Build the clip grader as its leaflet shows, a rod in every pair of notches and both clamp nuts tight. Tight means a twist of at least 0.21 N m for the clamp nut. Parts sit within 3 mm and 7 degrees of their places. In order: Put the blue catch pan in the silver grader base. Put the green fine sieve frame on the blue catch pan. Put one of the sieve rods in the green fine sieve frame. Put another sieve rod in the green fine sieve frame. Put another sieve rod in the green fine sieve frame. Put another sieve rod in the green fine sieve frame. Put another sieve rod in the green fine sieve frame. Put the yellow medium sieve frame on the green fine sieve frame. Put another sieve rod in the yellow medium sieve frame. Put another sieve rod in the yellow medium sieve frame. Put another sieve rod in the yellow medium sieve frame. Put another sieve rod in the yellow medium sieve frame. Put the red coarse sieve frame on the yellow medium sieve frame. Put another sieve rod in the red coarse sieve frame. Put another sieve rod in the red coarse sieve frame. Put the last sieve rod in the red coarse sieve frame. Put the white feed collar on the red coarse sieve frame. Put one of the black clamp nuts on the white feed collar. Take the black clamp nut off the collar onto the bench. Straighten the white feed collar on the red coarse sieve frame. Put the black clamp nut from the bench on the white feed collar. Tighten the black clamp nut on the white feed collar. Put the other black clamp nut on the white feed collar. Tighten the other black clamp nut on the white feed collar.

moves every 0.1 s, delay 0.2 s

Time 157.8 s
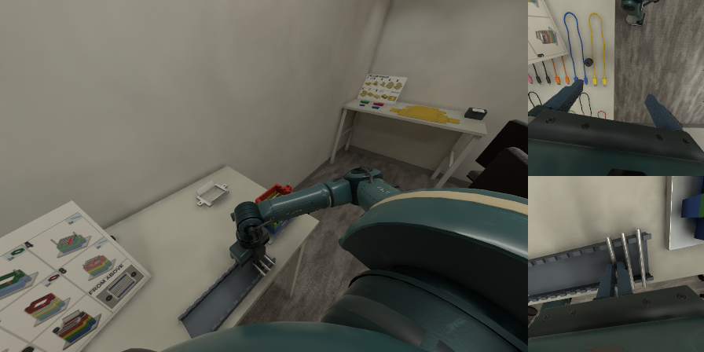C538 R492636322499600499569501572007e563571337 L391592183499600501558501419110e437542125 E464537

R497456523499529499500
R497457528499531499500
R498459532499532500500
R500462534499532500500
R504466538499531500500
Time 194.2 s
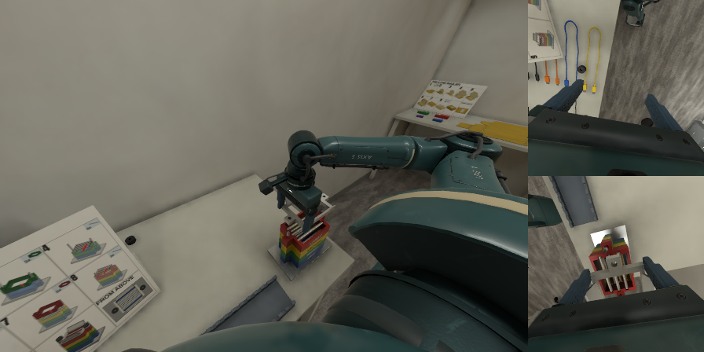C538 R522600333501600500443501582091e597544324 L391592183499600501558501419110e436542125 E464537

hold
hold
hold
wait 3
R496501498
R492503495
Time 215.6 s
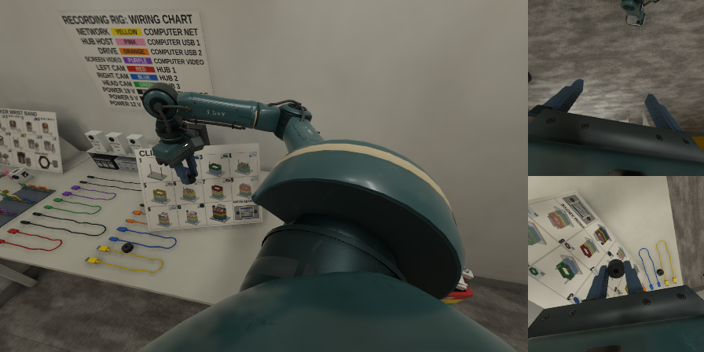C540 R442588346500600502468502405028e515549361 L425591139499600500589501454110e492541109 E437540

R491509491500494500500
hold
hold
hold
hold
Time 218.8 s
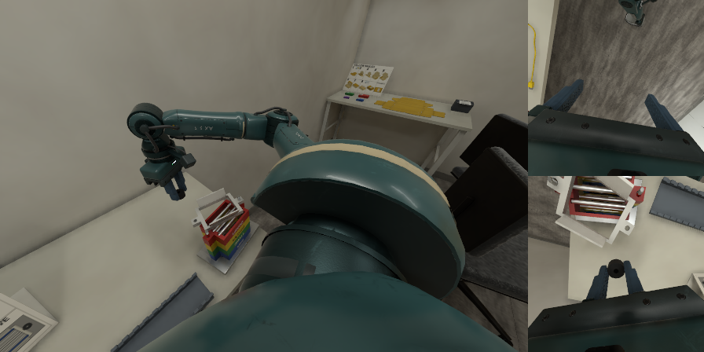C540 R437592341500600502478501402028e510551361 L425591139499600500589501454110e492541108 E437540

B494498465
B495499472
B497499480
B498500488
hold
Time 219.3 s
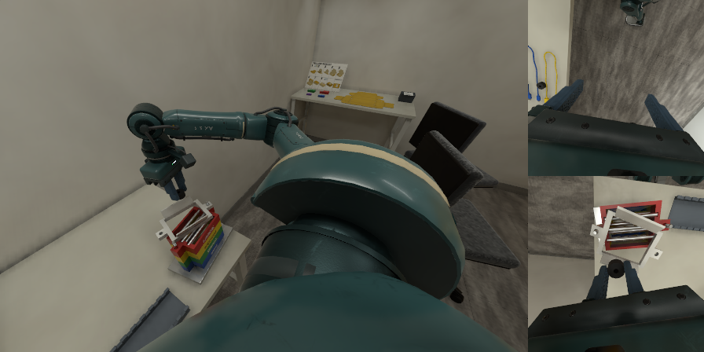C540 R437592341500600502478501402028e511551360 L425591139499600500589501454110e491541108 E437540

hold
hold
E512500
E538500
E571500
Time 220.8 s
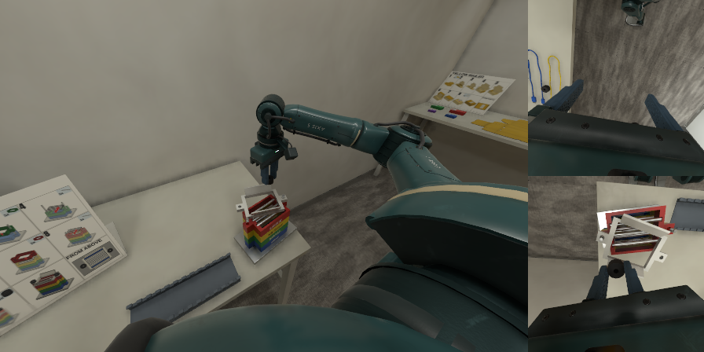C540 R503592357501600502431502428028e575551337 L388591190500600501553501415110e430541130 E468540

R506509500500501500500
R511518500500502500500
R512519499500502500500
R509516498499502500500
R505509499
hold
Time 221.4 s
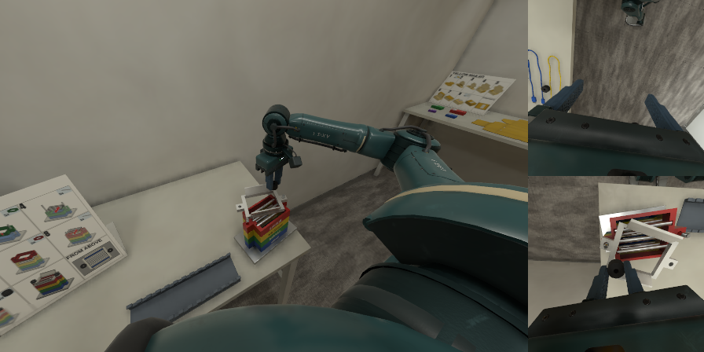C540 R507600357501600501429501430028e580553334 L388591190500600501553501415110e430541130 E468540

R500500500
hold
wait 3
R507501497
R513503493501500500500
R515504492
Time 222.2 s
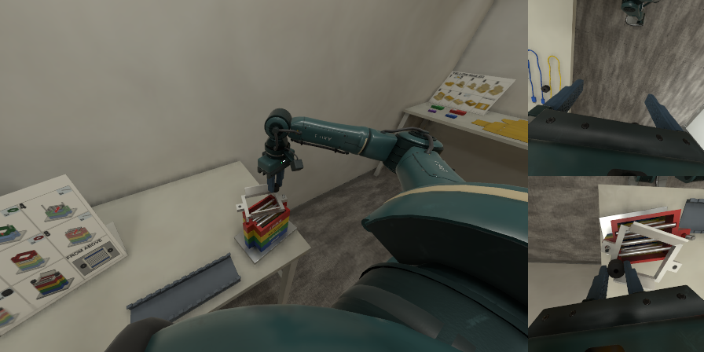C540 R509601356501600501429501430028e581553333 L388591190500600501553501415110e430541130 E468540

R514504493
R509505495
R503505498
R501504500
R502504500
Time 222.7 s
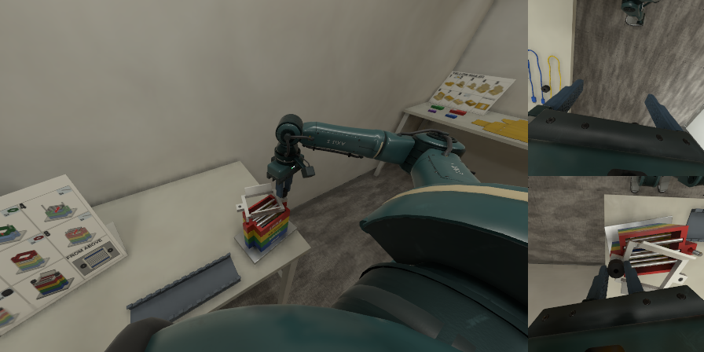C540 R514603353501600502429502430028e587552330 L388591190500600501553501415110e430541130 E468540

R502504499
R501504499
R501506499
R500506500
R500504500
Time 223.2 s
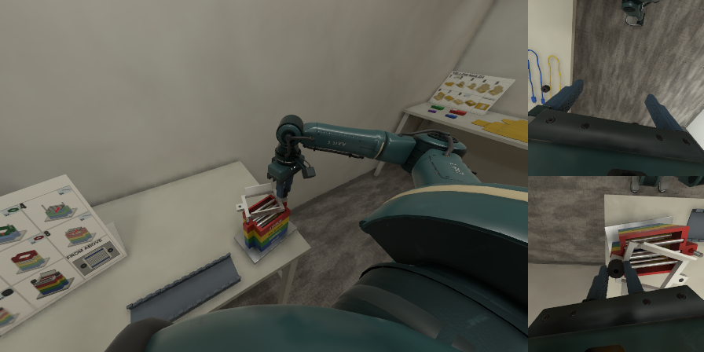C540 R514604353501600502429502430028e587552330 L388591190500600501553501415110e430541130 E468540

R500504500
R500503500
hold
hold
R500502500500522500500
R500502500500544500500
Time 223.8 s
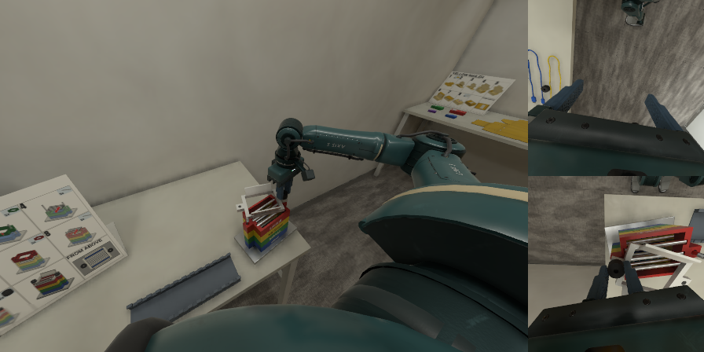C540 R514605353501600502429502430028e587552330 L388591190500600501553501415110e430541130 E468540

R500501500499552500500
R500501500499553500500
R500501500500552500500
R500501500500552500500
R501501500500553500500
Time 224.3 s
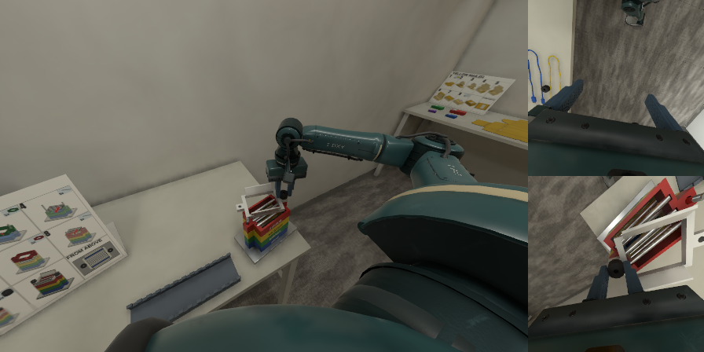C540 R515605354502600500400501504028e587554330 L388591190500600501553501415110e430541130 E468540

R501501500500553500500
R501501500500552500500e501498500
R501501499500553500500
R501501499500553500500
R501501499500552500500
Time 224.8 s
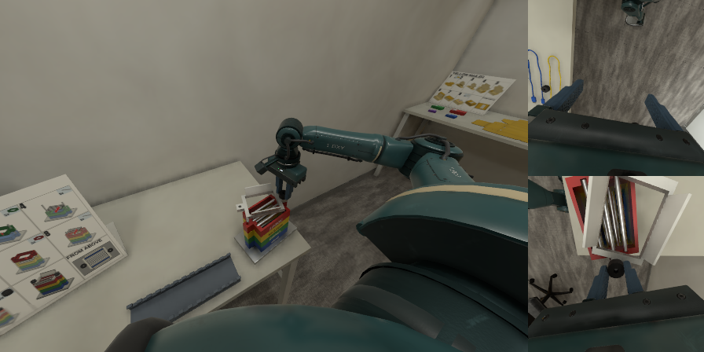C540 R516605355501600499448501585027e587554330 L388591190500600501553501415110e430541130 E468540

R501501499500552500500
R501501499499552500500
R501501498499553500500
R501501498499553500500
R500501498499552500500
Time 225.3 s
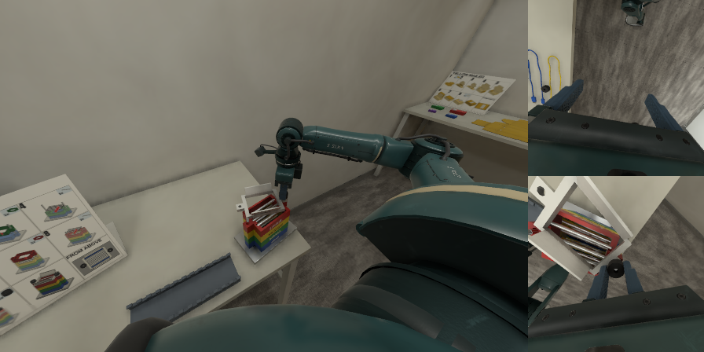C540 R517605354499600499543501590027e587555329 L388591190500600501553501415110e430541130 E468540

R500501498499552500500
R500501498499552500500e500499500
R500501498499553500500
R500501498499552500500
R500501498499551500500
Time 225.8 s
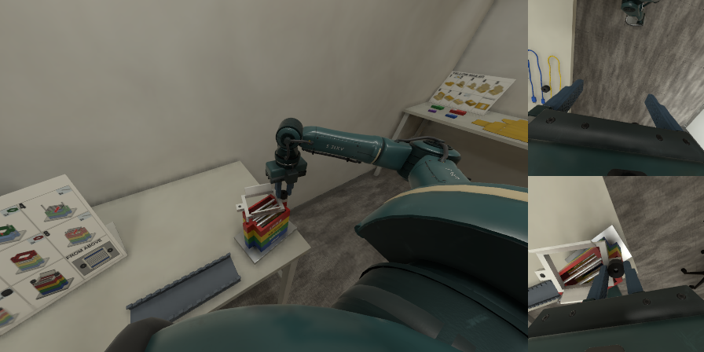C540 R517605352499600500600501503027e587556329 L388591190500600501553501415110e430541130 E468540

R500501498500551501500
R500501498500553501500
R500501498499552500500
R500501499499552500500
R500501499499552500500
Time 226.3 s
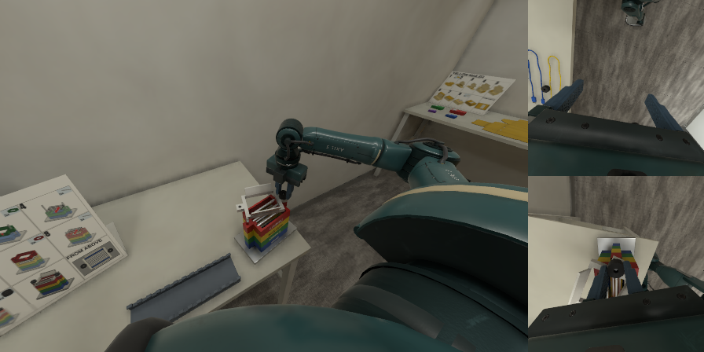C540 R516605351499600502558502419027e587557329 L388591190500600501553501415110e430541130 E468540

R500501499499550500500
R500501499500531500500
R500501499500511500500
hold
hold
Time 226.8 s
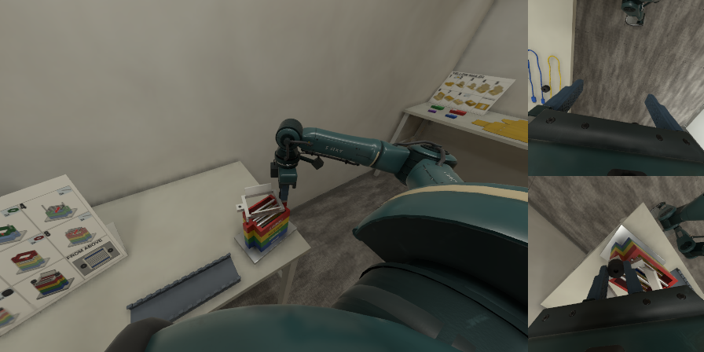C540 R515605352500600502496502400027e587558329 L388591190500600501553501415110e430541130 E468540

R500501499499499500514
R500501499499499500510
hold
hold
R500500500500496501500
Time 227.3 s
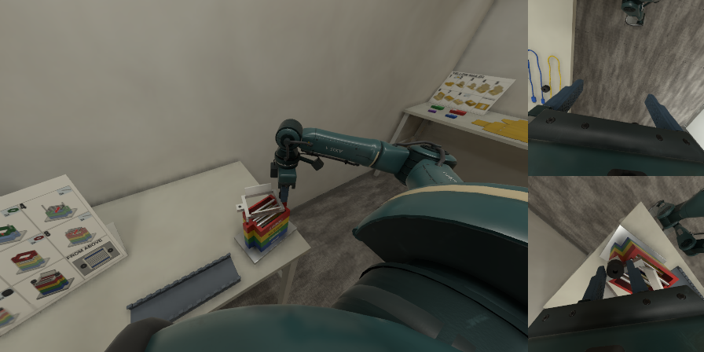C540 R515606352500600501496501400037e587558329 L388591190500600501553501415110e430541130 E468540

R500500500500478501500e500495501
R500500500501459500500
R500500501501451500500
R500500500500448500500
R500500500500447500500
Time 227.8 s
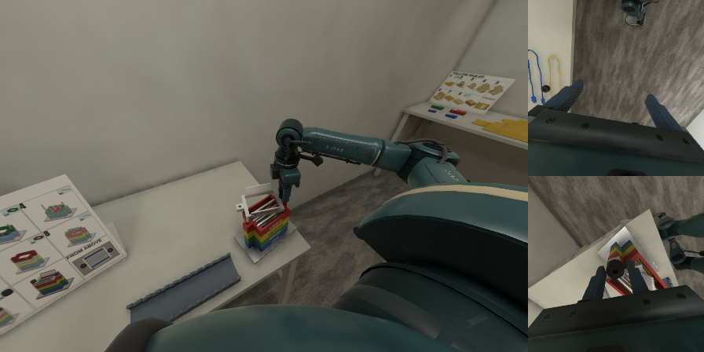C540 R516605351499600502545502411037e587557329 L388591190500600501553501415110e430541130 E468540

R500500500500447500500
R500500500500449500500
R500500500500448500500
R500500500500449500500
R500500500500448500500
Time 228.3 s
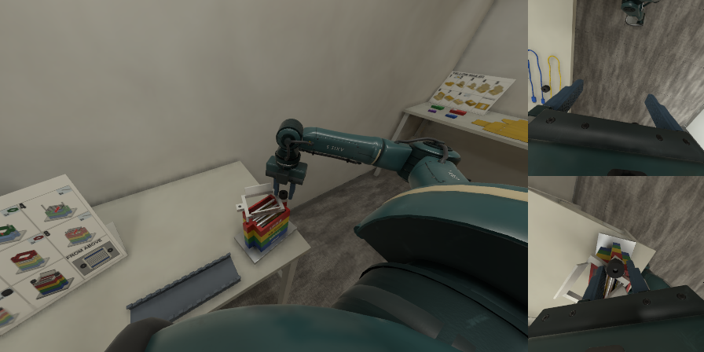C540 R517605352498600500598502479037e587556329 L388591190500600501553501415110e430541130 E468540

R500500500500448500500
R500500500501449500500e502495500
R500500500501448500500
R500499500500448500500
R500500500500449500500
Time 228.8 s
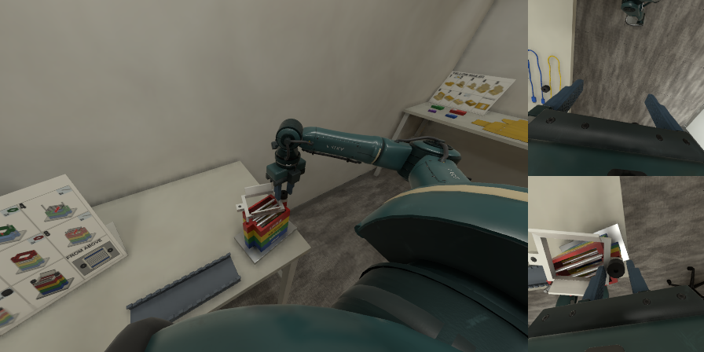C540 R518605353499600499572501569037e587555329 L388591190500600501553501415110e430541130 E468540

R500500500500447500500
R500500500500447500500
R500500500500448500500
R500500500500448500500
R500500500500448500500
